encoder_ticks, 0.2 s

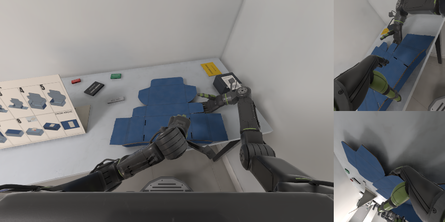R joints 31 16 3 61 71 -94 82, 537 -160 877, 2 100 9, 14 9 -99, 96, tips 15 -12 123, 21 97 126, 4 107 125, -12 106 122, -28 104 102. L joints 20 1 -62 127 -12 -105 38, 324 -61 919, 9 2 -100, -93 35 -8, 96, tips 15 12 123, 21 -106 124, 5 -106 125, -13 -107 122, -28 -104 102. Torso joints 459. Base. Head 0 55. Camera 95 -2 1417, 57 0 -82, 0 -100 0
2399,2228,2080,2740,2853,975,2977,96,15,-12,123,21,97,126,4,107,125,-12,106,122,-28,104,102,2271,2064,1341,3494,1908,850,2475,96,15,12,123,21,-106,124,5,-106,125,-13,-107,122,-28,-104,102,459,0,0,2048,2048,2675

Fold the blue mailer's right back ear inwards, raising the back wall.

2399,2228,2080,2740,2854,975,2977,96,15,-12,123,21,95,127,4,107,126,-12,106,122,-29,105,102,2297,2115,1361,3515,1989,892,2404,96,15,12,123,21,-106,124,5,-106,125,-13,-107,122,-28,-104,102,459,0,0,2048,2049,2675
